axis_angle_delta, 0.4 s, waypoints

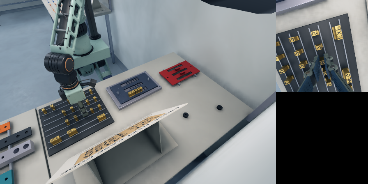R 468 -150 42, 0 0 -100, 100 -1 0, 14. Base. Camera 920 -140 618, -54 36 -76, 54 84 1

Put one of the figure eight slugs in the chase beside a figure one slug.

position: 0.2 3.2 4.4; rotation: -0.08 -0.99 -0.11 0.1; gripper: 1.1
